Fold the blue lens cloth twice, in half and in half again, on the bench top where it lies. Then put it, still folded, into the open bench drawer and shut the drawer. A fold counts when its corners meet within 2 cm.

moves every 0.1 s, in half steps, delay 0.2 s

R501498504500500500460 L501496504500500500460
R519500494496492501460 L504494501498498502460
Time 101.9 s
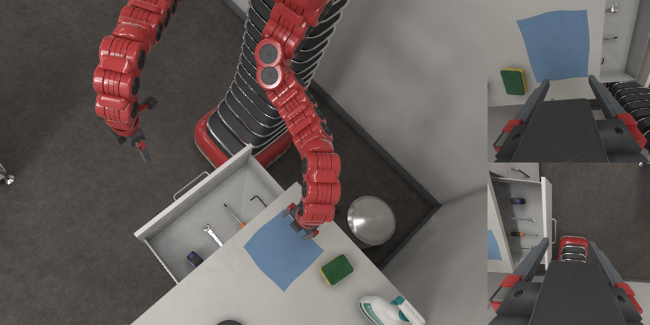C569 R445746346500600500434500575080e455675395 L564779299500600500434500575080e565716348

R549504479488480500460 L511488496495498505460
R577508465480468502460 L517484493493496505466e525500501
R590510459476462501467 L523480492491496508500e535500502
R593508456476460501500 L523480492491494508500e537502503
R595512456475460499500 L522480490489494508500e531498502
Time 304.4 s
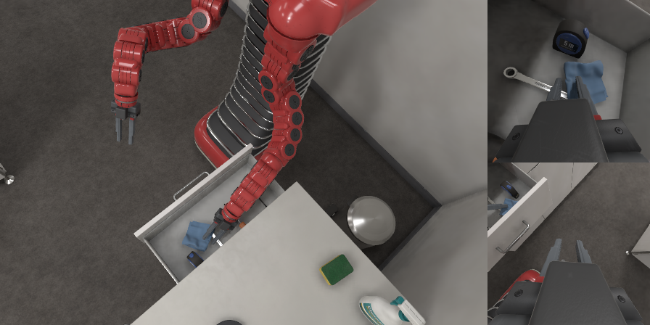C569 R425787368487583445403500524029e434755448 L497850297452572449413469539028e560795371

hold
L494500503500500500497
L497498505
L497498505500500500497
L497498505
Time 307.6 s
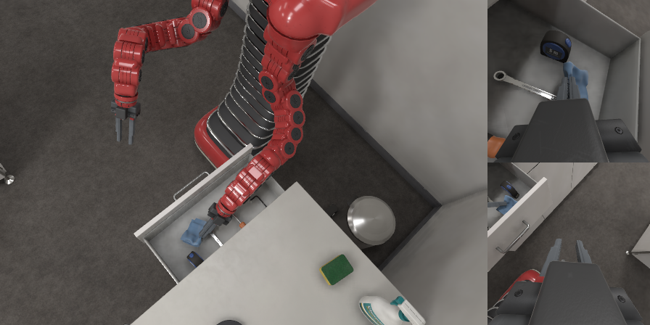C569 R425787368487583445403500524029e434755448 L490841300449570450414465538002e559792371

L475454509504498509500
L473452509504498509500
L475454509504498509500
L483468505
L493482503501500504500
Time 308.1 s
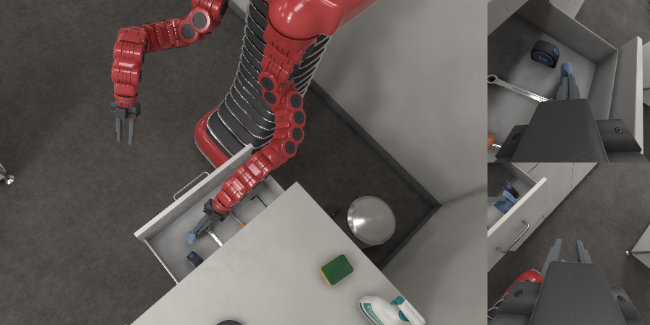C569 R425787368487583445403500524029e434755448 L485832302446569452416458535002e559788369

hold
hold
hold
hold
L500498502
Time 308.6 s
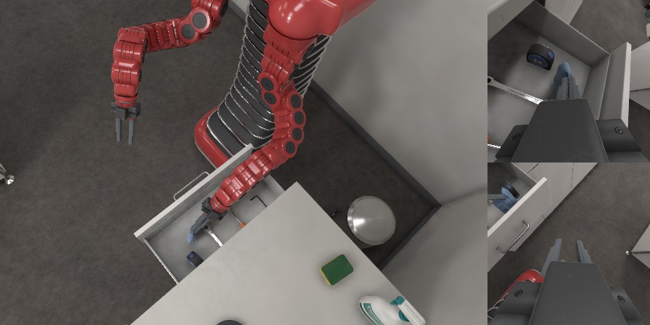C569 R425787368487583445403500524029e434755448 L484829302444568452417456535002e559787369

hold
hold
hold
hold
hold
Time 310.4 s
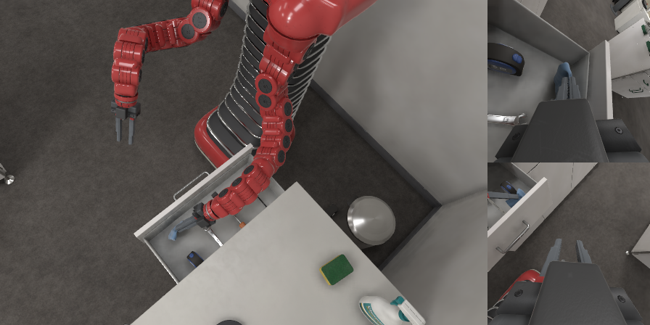C569 R425787368487583445403500524029e434755448 L468830304425560472435438544002e549793363

L494494503
hold
hold
hold
hold
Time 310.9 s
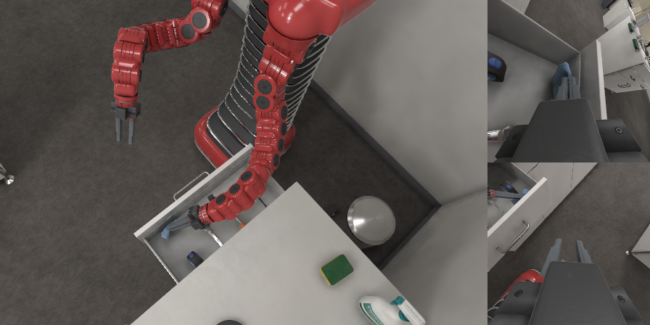C569 R425787368487583445403500524029e434755448 L463830305420556479441433546002e545794361

hold
L500494500
hold
hold
hold
hold
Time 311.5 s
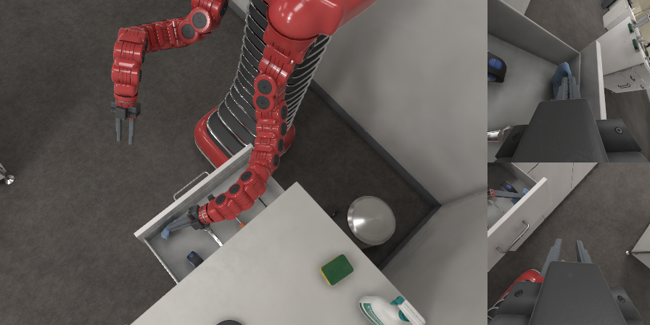C569 R425787368487583445403500524029e434755448 L463829304420556479441433546002e545794361

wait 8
L504508501500500502500
L508518499503500504500
L517524495503492506500
L527522491505484507500
L535520489505478507500
L537518489503478507500
L539518491503478506500
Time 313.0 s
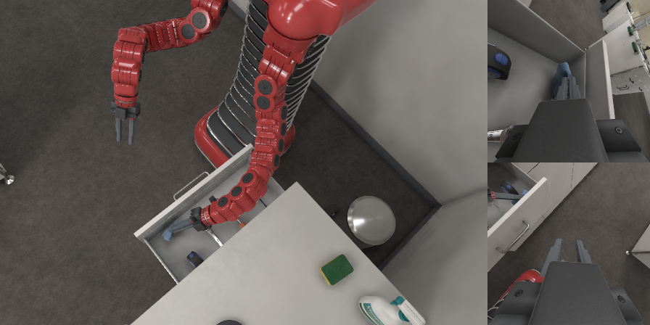C569 R425787368487583445403500524029e434755448 L465833303419555477441431542002e546796362

L541518490503476506500
L542516494503478506500
L540512495501478508500
L542512494501478508500
L542514496501478508500
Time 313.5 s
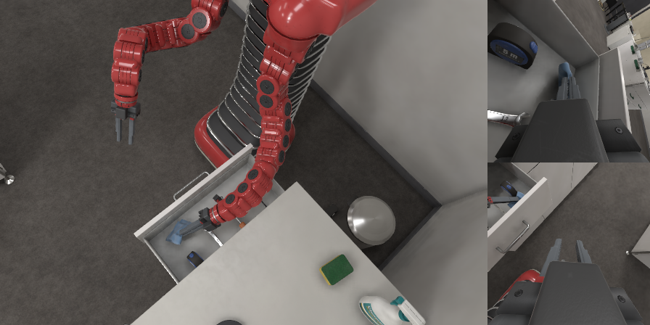C569 R425787368487583445403500524029e434755448 L474837301422552465438427530002e552800368

L544514496501478506500
L540512495501478506500
L528508497
L514506501500492502500
hold
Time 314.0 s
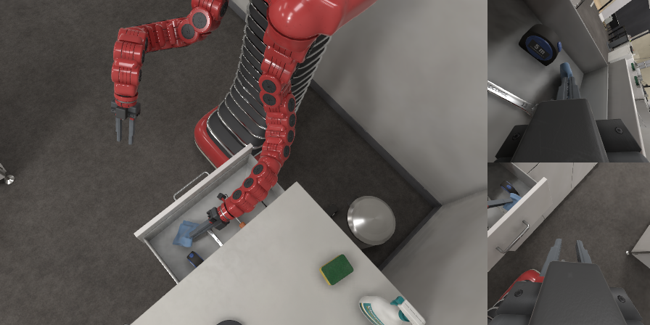C569 R425787368487583445403500524029e434755448 L482840299426549454438424519002e557804375

L502498502
hold
hold
L508496500500498500500
L516494499500494500500
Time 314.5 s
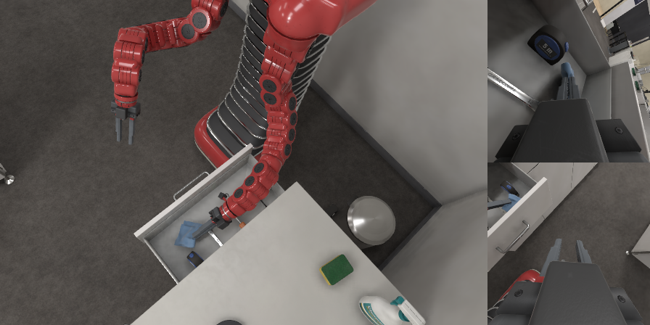C569 R425787368487583445403500524029e434755448 L484841299427549451438423517002e558805376

L524492498500492500500
L524490498500490500500
L524490498500492502500e520492506
L522490500500492502500
hold
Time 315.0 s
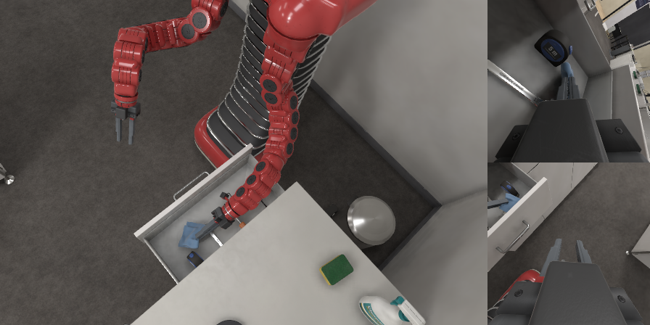C569 R425787368487583445403500524029e434755448 L488841298430549449437424514002e560804377

L508494500
hold
L502498502
hold
hold
hold
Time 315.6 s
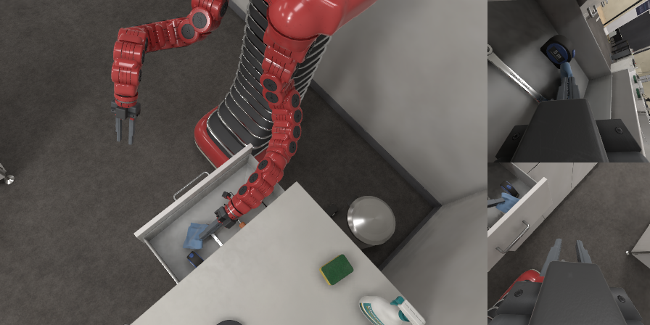C569 R425787368487583445403500524029e434755448 L491840298431548446437423512002e563803378

L502492500500496498500
L501486496499492496500
L499482496499490494500
L499482496499490494500
L500486498
hold
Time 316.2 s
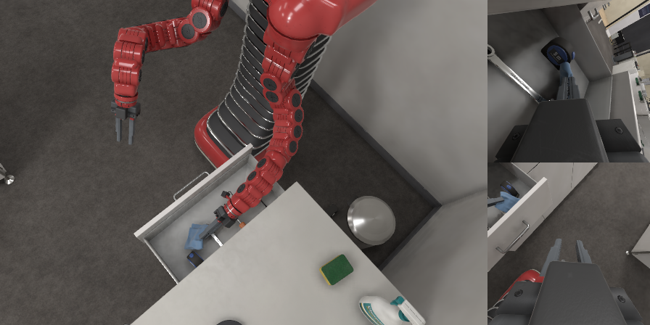C569 R425787368487583445403500524029e434755448 L491838297434550444435425510002e564801378

hold
hold
hold
L511504502499500492500
L520512500497500484500
L528518499496500476500
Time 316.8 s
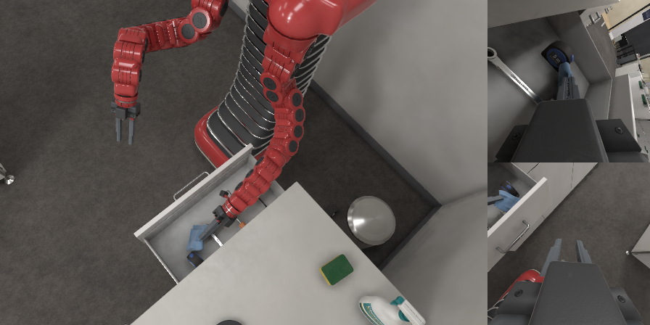C569 R425787368487583445403500524029e434755448 L491837297436551442434426508002e564800377

L530520498498500476500
L531520500498500478500
L529522501499500482500
L525522501499500484500
L521524502499502486500
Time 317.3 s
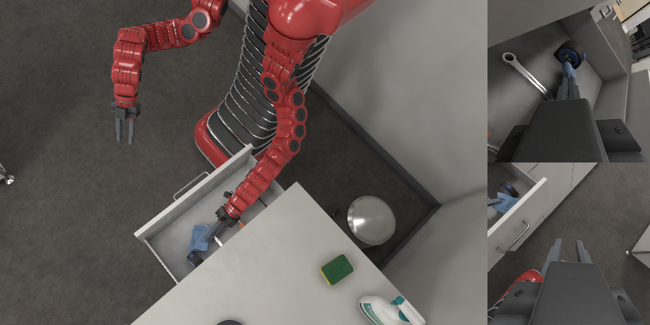C569 R425787368487583445403500524029e434755448 L497842296445559441423437510002e565798377

L517524503497502486500
L515524503498504490500
L511516502499502492500
hold
hold
